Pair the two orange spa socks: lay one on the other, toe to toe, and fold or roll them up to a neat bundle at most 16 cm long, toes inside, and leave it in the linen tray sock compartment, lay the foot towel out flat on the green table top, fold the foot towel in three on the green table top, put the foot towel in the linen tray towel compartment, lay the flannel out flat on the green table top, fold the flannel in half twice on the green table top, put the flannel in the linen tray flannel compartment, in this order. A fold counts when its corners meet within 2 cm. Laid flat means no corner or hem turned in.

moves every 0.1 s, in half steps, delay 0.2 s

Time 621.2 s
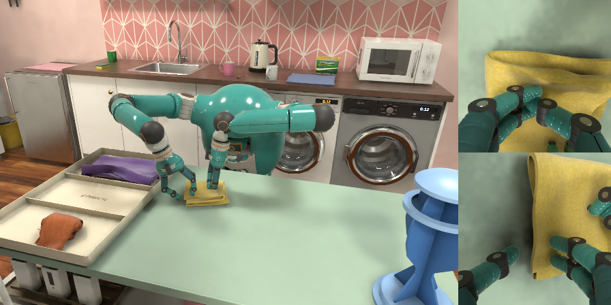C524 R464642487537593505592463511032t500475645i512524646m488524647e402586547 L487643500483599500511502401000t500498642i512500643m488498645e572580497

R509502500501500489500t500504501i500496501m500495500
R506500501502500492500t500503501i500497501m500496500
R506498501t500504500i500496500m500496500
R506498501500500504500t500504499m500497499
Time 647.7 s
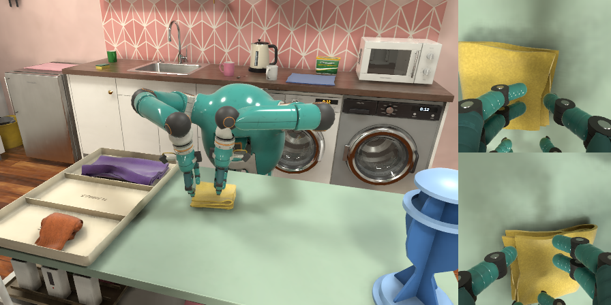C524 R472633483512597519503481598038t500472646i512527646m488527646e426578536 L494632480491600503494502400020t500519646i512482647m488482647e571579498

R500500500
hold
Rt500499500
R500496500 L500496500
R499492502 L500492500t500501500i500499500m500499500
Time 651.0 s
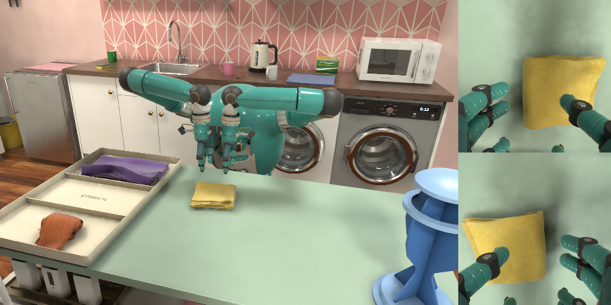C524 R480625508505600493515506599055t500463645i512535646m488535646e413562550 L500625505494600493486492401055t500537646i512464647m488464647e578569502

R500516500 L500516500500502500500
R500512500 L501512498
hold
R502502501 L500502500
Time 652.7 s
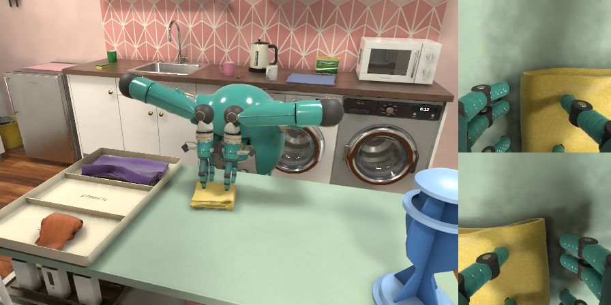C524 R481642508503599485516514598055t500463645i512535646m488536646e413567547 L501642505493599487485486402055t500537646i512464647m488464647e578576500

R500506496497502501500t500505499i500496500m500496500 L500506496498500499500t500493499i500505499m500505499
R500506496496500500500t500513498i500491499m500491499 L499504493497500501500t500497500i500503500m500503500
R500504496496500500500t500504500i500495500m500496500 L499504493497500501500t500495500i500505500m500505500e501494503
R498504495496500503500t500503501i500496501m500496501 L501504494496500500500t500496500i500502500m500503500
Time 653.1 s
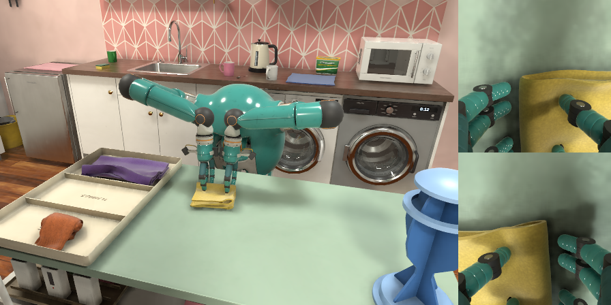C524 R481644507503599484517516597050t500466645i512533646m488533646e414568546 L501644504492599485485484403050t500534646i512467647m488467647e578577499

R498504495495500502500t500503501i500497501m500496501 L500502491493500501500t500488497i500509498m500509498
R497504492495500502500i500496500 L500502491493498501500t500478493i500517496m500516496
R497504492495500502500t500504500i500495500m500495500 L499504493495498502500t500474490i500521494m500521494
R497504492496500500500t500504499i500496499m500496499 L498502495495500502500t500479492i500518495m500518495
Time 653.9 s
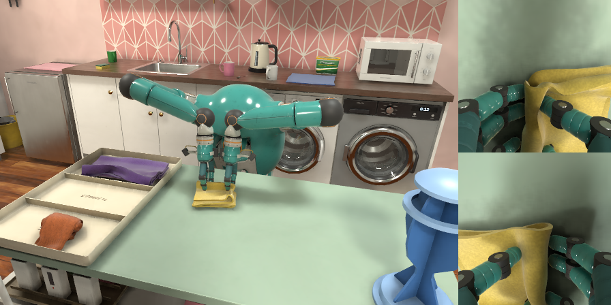C524 R481644504502597476516523596025t500479644i512521646m488521646e414567547 L501644501491597477486476404009t500511640i512485643m488485644e578576500

Rt500504500i500498501m500496500 Lt500500501i500503500m500503500
R497504501t500501501i500500501m500498500 Lt500501501i500502500m500502500
Rt500504500i500497500m500495500 Lt500499501i500503500m500504500
R498504499t500508498i500493499m500492498 L500504496t500497500i500504499m500505499
Rt500513495i500489497m500488496 Lt500492497i500508497m500509497
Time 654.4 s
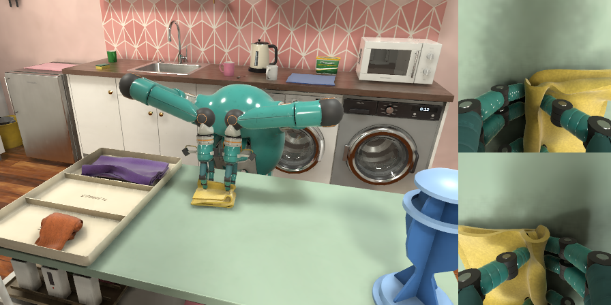C524 R481644504502597476517524596011t500486643i512514645m488515645e414567547 L501644502491597477486476404012t500513643i512484645m488483646e578576500

R497504496t500520491i500484494m500483493 L498504495t500483492i500515494m500516493
Rt500520490i500484493m500482492 Lt500480490i500518493m500519492
R498504499t500520490 L500502496i500518493
R498502499
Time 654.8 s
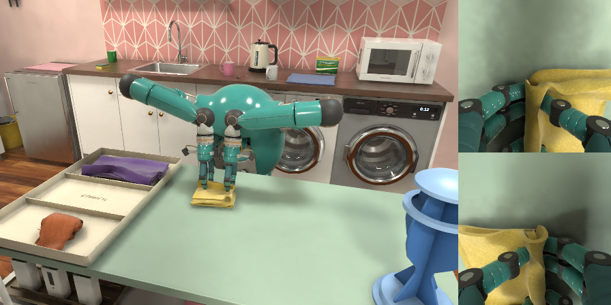C524 R481644504502597476517524596007t500488643i512512645m488513645e414567547 L500644501491597477486476404009t500511642i512485645m488485645e578576500

hold
Ri500484494 L501502498
R498504499 Lm500518492
hold
Ri500484493m500482493
Rt500520490
hold
R499500497m500482492 L499498497
R497496496 L499494497
R496490494 L498490495
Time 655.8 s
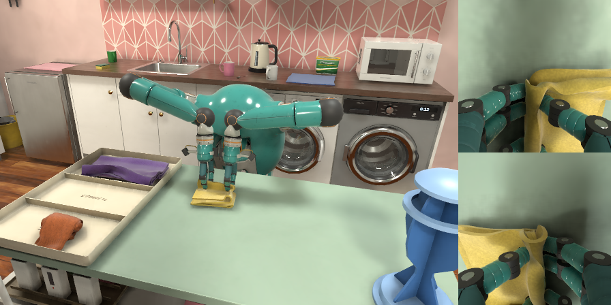C524 R481644504502597476517523596007t500488643i512512645m488513646e414567547 L500644501491597477485476404008t500511642i512486645m488486645e578576500

R496486494 L499486493
R497482492497500501500t500521489 L500480491498500499500
R498478490495502502500 L500476491496502500500t500481490
R496472489492504503500i500483493e507478508 L499474488492504503500
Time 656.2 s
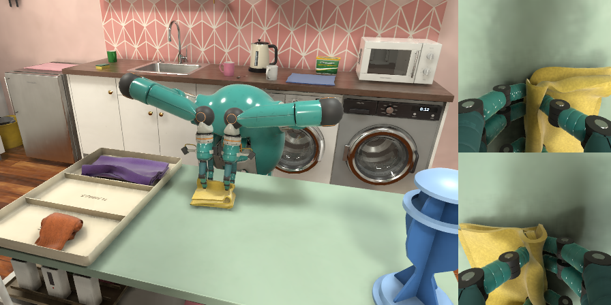C524 R481642503502597476517523596007t500488643i512512645m488513646e414567547 L500642500491597477486476404008t500511642i512486645m488486645e578575500

R497468488492504503500 L500472487489504504500
R499468484489506504500 L499468484489504504500
R496466480488506503500m500482492 L498466481488504501500
R495464478488506503500e502492505 L497466479488504503500
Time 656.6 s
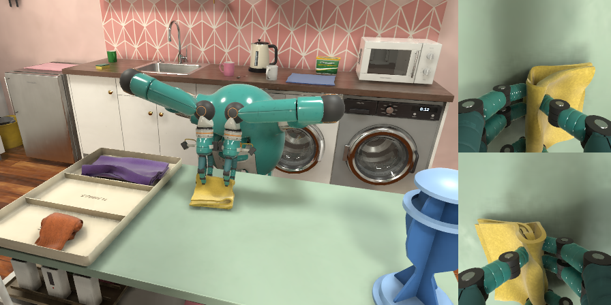C524 R480636500500596471519528594007t500488643i512511645m488513646e415563549 L500636497489595472484471406007t500511642i512486645m488486645e579573501

R495464478488506503500e500502500 L495466478488504503500
R495466478488506503500 L494466475488504503500
R494466477488506503500 L493464474488506503500i500518493
R493466474488508503500 L490466475489506504500
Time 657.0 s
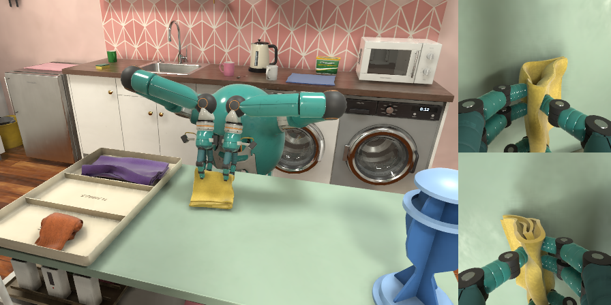C524 R480629496496593463522537590006t500488644i512511645m488512645e415562549 L499629493486593465481463409007t500511643i512486645m488486645e581570502

R493470474488508503500e504500497 L492468476489504504500
R491470473487506505500e499510493 L491468473487504505500m500518493
R489470472487506505500 L491468473487506505500
R489472472488506503500 L490470471488506503500
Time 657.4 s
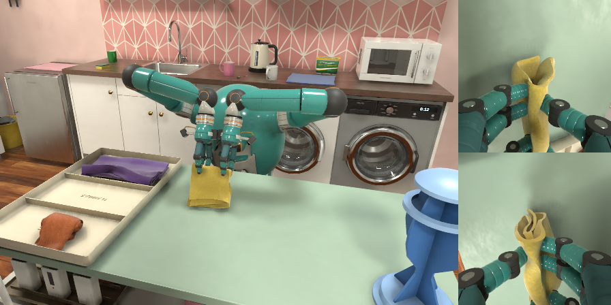C524 R478621490492589455526545585006t500488644i512510645m488512645e416560550 L497622487483589458479455413007t500511643i512487645m488487645e581569503

R492472471488506503500 L492472467488504503500e500490504
R489474472490506502500 L489476468489504504500
R489474472493504501500 L487476467492502503500m500517492
R485476471 L485478466
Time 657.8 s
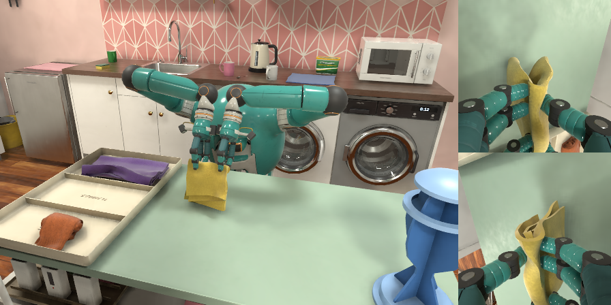C524 R476615484488584448528554580006t500487644i512510645m488511645e417560549 L495615480479584450477446419007t500511643i512487645m488488646e582567504

R481478471 L481478466
R476482471499500502500 L478482467
R475484470 L476486466
R475490470 L476490466
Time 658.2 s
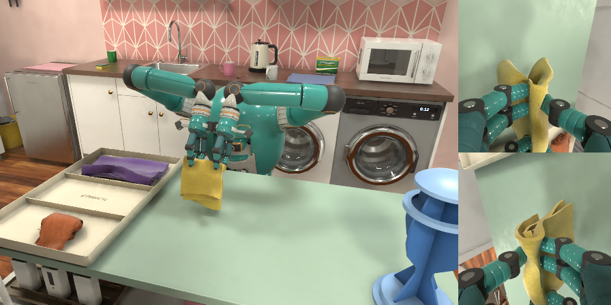C524 R473610478487583445529556578006t500487644i512510645m488511645e417560549 L492610473478582448477444421007t500511643i512487645m488488645e579566504

R475494470 L475492465
R476496472 L476496468
R477498475 L478498472
R480498477 L479498474e480498499
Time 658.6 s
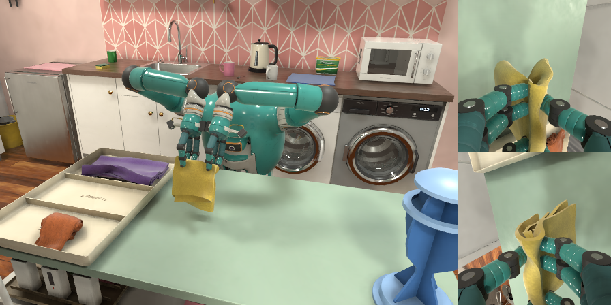C524 R468607471486583445528556578006t500487644i512510645m488511645e416561549 L486607465478583448477444421007t500511643i512487645m488488646e573567503

R481498480 L480498477
R484498483 L485498481
R487498485 L486500484
R488498488 L489500486
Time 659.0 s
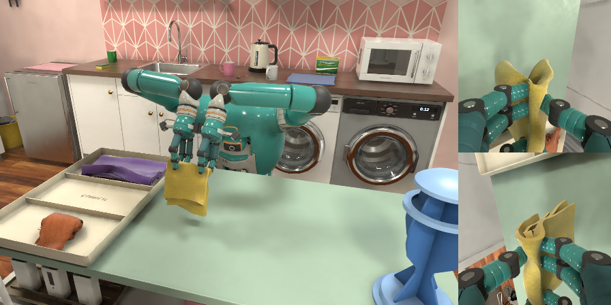C524 R463607466486583445529556578006t500487644i512510645m488511645e416563548 L482607460478582448477444421007t500511643i512487645m488488646e568567502

R491500491 L492500489
hold
R498500499 L499498497
hold
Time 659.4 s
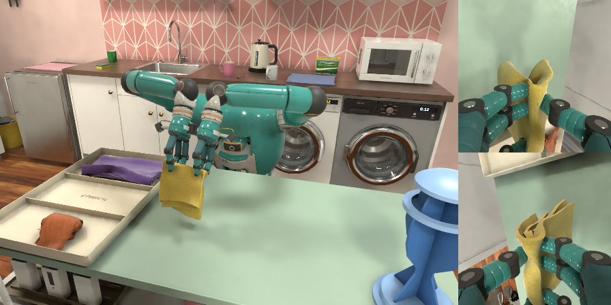C524 R461607463486583445529556578006t500487644i512510645m488511645e416563548 L479607457478582448477444421007t500511643i512487645m488488645e565568501

L500500500
hold
hold
L500500500
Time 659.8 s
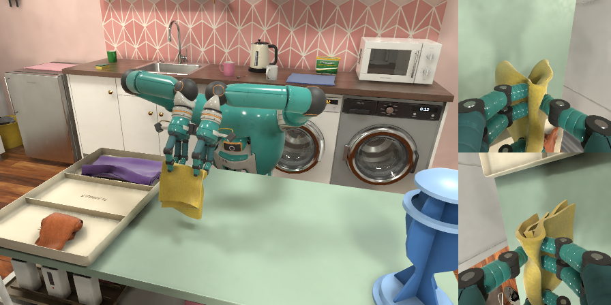C524 R460607463486582445529556578006t500487644i512510645m488511645e416564548 L479607456478582448477444421007t500511643i512487645m488488646e565568501

hold
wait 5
R498494495501502498500 L497494496
R495490488503500499500 L494488490503502499500
R492486480505500498500 L493484483505502498500
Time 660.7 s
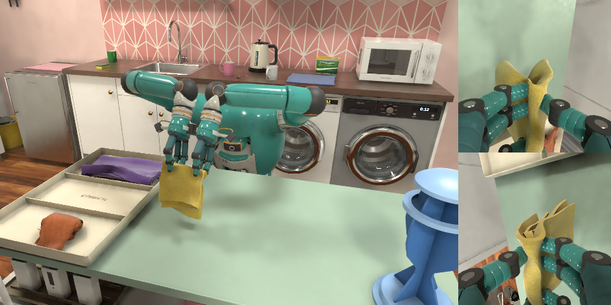C524 R460607463486582445529556578006t500487644i512510645m488511645e415563548 L479607456478582448477443421007t500511643i512487645m488488646e564568501

R489484477505500498500 L491482478505500498500
R490484475505500498500 L489482472505500498500
R489486472505500498500 L489484472505500498500
R487488471506500496500 L488486470505500498500
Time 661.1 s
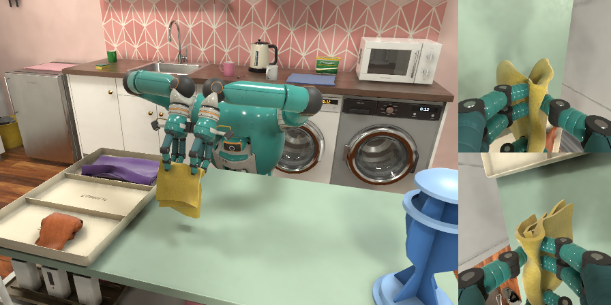C524 R459604459487584448529553579006t500487644i512510645m488511645e418564546 L477604453478584451475446419007t500511643i512487645m488488646e561567502

R487488471505500498500 L488488470505500498500i500518492
R489492477504500497500 L489492477505500498500t500480490
R492496485503500499500 L494496486
R495498493 L497498492
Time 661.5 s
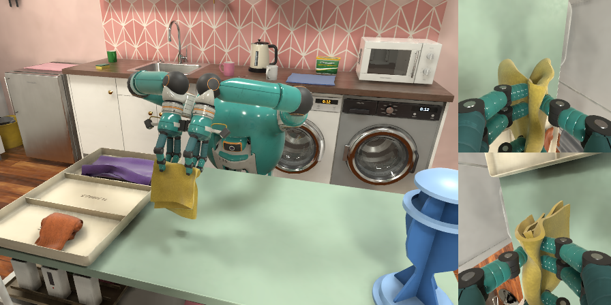C524 R456601453489587452530549582006t500487644i512510645m488511645e423565543 L475601447480587455474451417007t500511643i512487646m488488646e553568502

hold
L500500500500500500500
L500500500
hold
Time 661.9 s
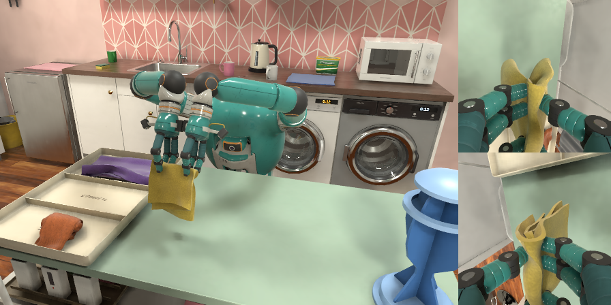C524 R455600451489588453530547583006t500487644i512510645m488512645e425566542 L474600445480587456474452416006t500511643i512487646m488488646e550568502

hold
B500499500
B500496500
B500492500
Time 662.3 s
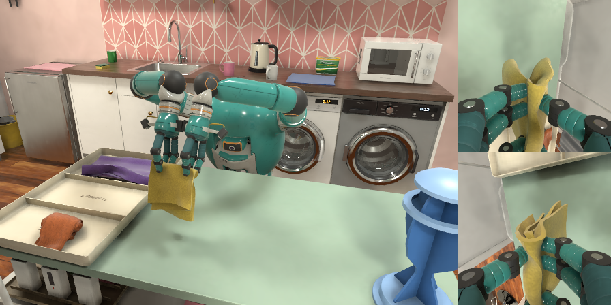C524 R455600451489588453530548583006t500487644i512510645m488512645e425566542 L474600445480588456474452416006t500511643i512487646m488488646e550568502

B500487500
B500482500
B500478500
B500474499
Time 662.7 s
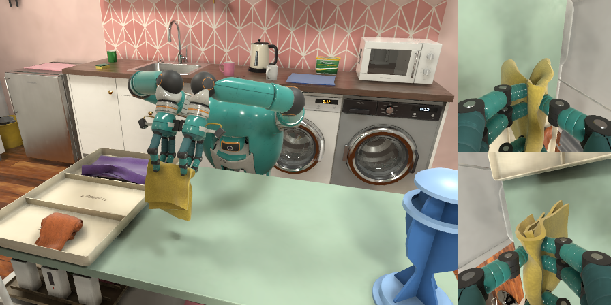C524 R452600452489588453530548583006t500487644i512510645m488512645e422566543 L471600446480588456474452416006t500511643i512487646m488488646e547568503

B500471499
B500469500
B500467500
B500464499
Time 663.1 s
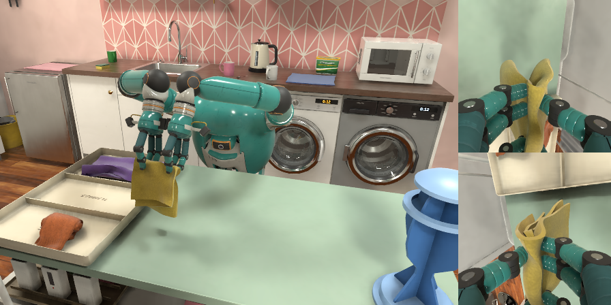C524 R442600455489588453530548583006t500487644i512510645m488512645e411566546 L460600449480588456474452416006t500511643i512487646m488488646e536568507

B500463499
B500462500
B500462500
B500463499
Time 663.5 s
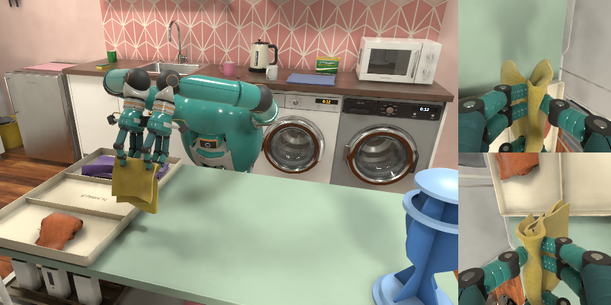C524 R427600460489588453530548582006t500487644i512510645m488512645e397566551 L445600454480588456474452416006t500511643i512487646m488488646e522568511

B499465499
B499466500
B500468500
B500471499
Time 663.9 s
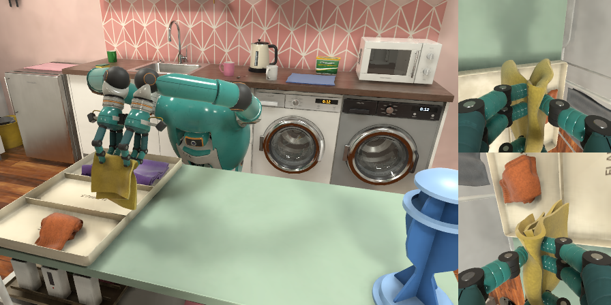C524 R411601465489588453531548582006t500487644i512510645m488512645e381566556 L429600458480588456474452416006t500511643i512487646m488488646e506568516

B500475499
B500478500
B500482500
B500487500
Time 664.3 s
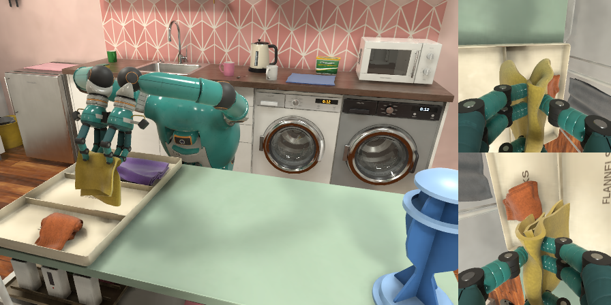C524 R398601469489588453531548582006t500487644i512510645m488512645e369566560 L417600462480588456473452416006t500511643i512487646m488488646e494568520

B500491500
hold
hold
hold
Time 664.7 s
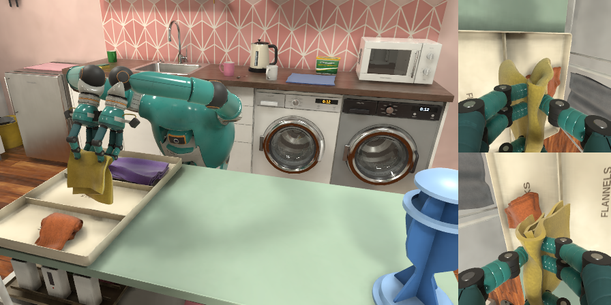C524 R393600471489588453531548582006t500487644i512510645m488512645e363566561 L411600464480588456474452416006t500511643i512487646m488488646e488568521

hold
hold
hold
hold
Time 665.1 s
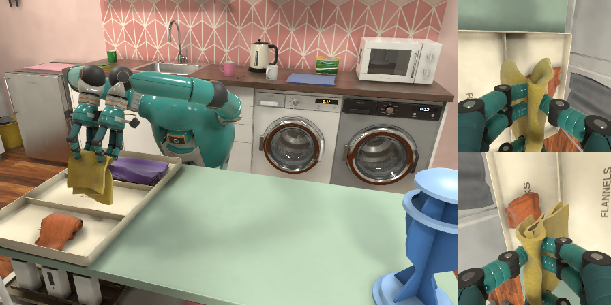C524 R393600471489588453531548582006t500487644i512510645m488512645e363566561 L411600464480588456474452416006t500511643i512487646m488488646e488568521

hold
R500500500
R501500498 L501500498
R501502494 L501502494
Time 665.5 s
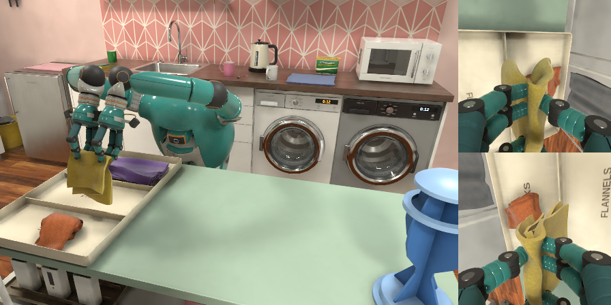C524 R393600471489588453531548582006t500487644i512510645m488512645e363566561 L411600464480588456474452416006t500511643i512487646m488488646e488568521

R501504485503500499500 L500504487503500499500
R500510478 L500508478
R498514472503498499500 L498512472503500499500
R498518472505498498500 L498516472505500498500
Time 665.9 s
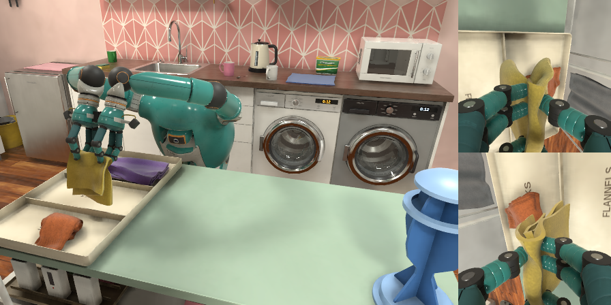C524 R393601469489588454531547583006t500487644i512510645m488512645e365566560 L411601463480588457473453416006t500511643i512487646m488488646e487569521

R499520475 L501520476
R502524479503500499500 L501524480503498499500m500518492
R500528482503500499500 L500528482504498497500
R499530488505500498500m500482492 L499530488505500498500
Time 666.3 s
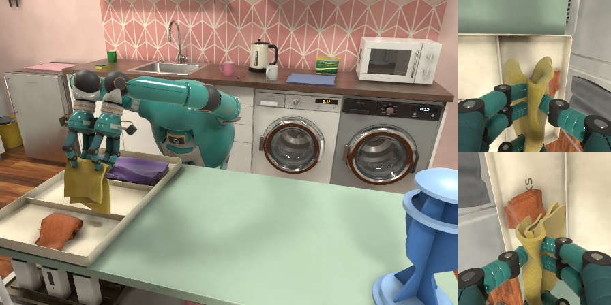C524 R393605463491590457530544585006t500488644i512510645m488512645e371570556 L411604457481589460473456415006t500511643i512487646m488488646e482572521

R498528495t500522488 L500530496504500500500
R503522499503500499500 L501524498503500499500
R501514503 L502516501
R502508505 L502508505
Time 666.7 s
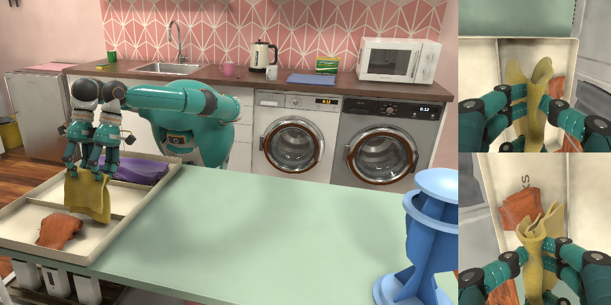C524 R393611461492591460530541586006t500488644i512510645m488512645e375574554 L411610455482591463473459413006t500510643i512487646m488487646e479575521

R501504507 L503504508
R504504511 L505504509
R506504514 L505506512
R506506516501500498500 L506506516
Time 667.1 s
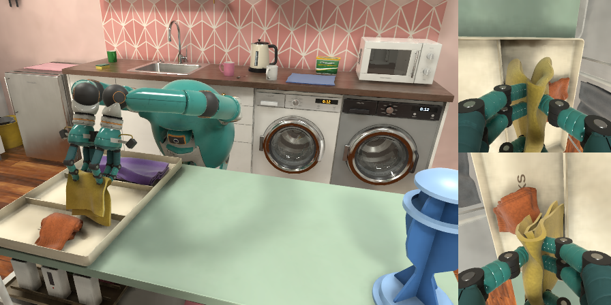C524 R393613462492591460531540586006t500488644i512510645m488512645e373575554 L411613456483591463473459413006t500510643i512486646m488487646e481576520

R506508519 L506508519
R507510521503500499500 L507510521503500499500
R508510524 L509512522505500498500
R506512525505500498500 L510514525507500499500
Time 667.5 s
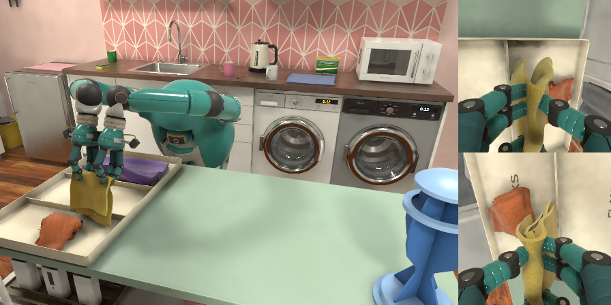C524 R394614465492591460531540586006t500488644i512510645m488512645e368574556 L413614459483591463473459413006t500510643i512486646m488487646e485576519

R507514526508500497500 L509516527507500499500
R509518527509500495500 L509516527508500497500
R509518527508498497500 L509516527508500497500
R507518526508498497500 L507516526508500497500
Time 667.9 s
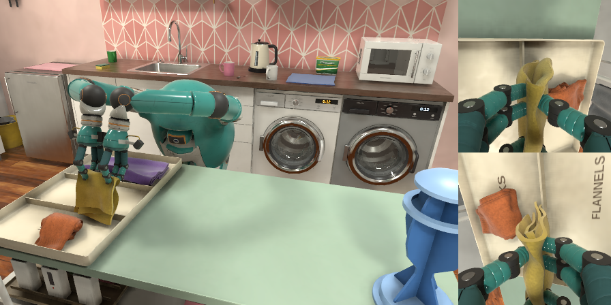C524 R396617471493593464531537588006t500488644i512510645m488512646e365574557 L415617464483593467472463411006t500510643i512486646m488487646e489576518

R508518524508500497500 L508520524508500497500
R508518524509500495500 L508520524510500498500
R507516521508500497500 L507518521508500497500
R505510513 L505510513505500498500t500481490
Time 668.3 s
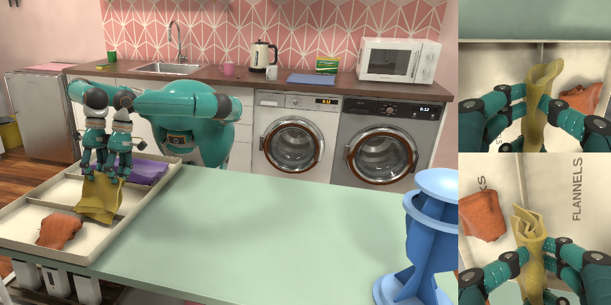C524 R398621476495595469531531590006t500488644i512510645m488512646e362574558 L416621470485595472472469409006t500510643i512486646m488487646e492577517

R502504505503500499500
hold
hold
R502508510504500500500 L504506511504500497500
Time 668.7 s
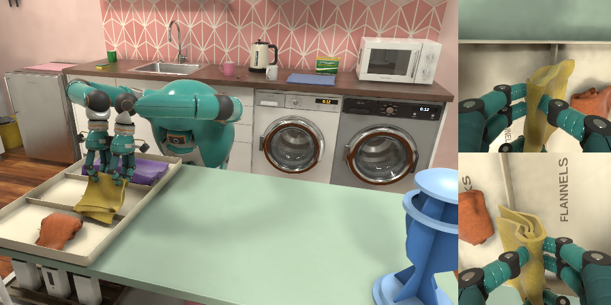C524 R399624479497596473531527591006t500488644i512510645m488512646e360575558 L417624473486596476471473408006t500510643i512486646m488487646e493578517

R504516520507500499500 L506514519506500496500
R506520523508500497500 L509520522508500497500
R506522525508500497500 L508524524510500498500
R506522525508500497500 L508524524510500498500
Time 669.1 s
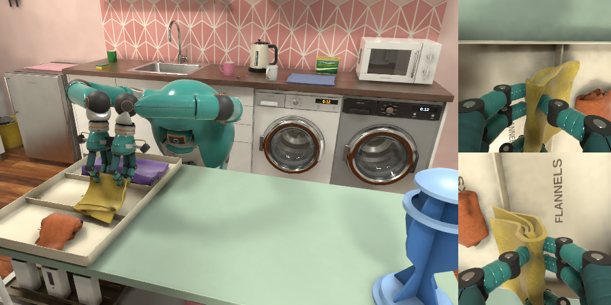C524 R399625482497597475531524592006t500488643i512511645m488512646e360576558 L418625475488597478471475408006t500510643i512486646m488487646e493578517

R506522525508500497500 L507524521508502497500
R506522523508500497500 L507522521508502497500
R506522523508500497500 L509520522508500497500i500520491
R506520521508500497500 L509518522508500497500
